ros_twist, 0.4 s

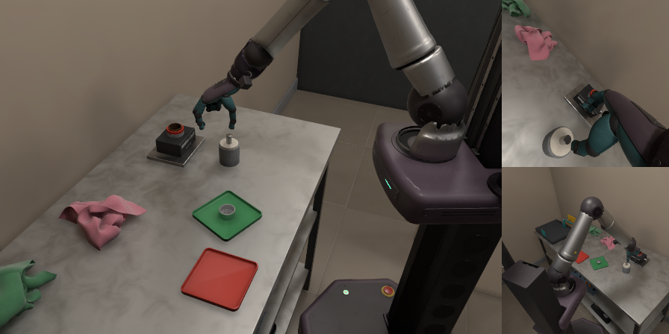R 528 -252 117, 0 3 -100, 100 -10 -1, 66, tips 15 6 124, 24 87 125, 6 87 126, -10 41 64, -21 39 59. Base. Camera 483 784 766, -4 -79 -61, -100 4 2

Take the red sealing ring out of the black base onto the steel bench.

twist: {linear: {x: 0.214, y: -0.080, z: -0.016}, angular: {x: -0.04, y: 0.01, z: -0.55}}
gripper: {position: 0.066}
thumb: {thumb_x: 0.000, thumb_y: 0.000, thumb_z: 0.000}
index: {index_x: 0.000, index_y: 0.000, index_z: 0.000}
middle: {middle_x: 0.000, middle_y: 0.000, middle_z: 0.000}
ring: {ring_x: 0.000, ring_y: 0.000, ring_z: 0.006}
little: {little_x: 0.000, little_y: 0.000, little_z: 0.000}
cmd_vel: {linear: {x: 0.000, y: 0.000}, angular: {z: 0.000}}
